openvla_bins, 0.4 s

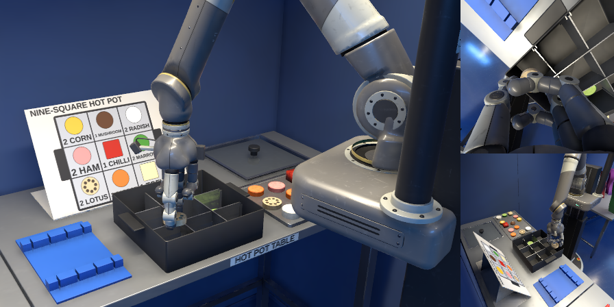R -125 120 1250, -3 94 35, 15 -34 93, 49, tips 0 -49 186, 30 -26 120, 0 23 191, -30 -25 120. Base. Camera 725, 3 -92 -38

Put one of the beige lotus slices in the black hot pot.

126 145 135 128 128 128 77 128 128 128 128 128 128 128 128 128 128 128 128 128 128 128
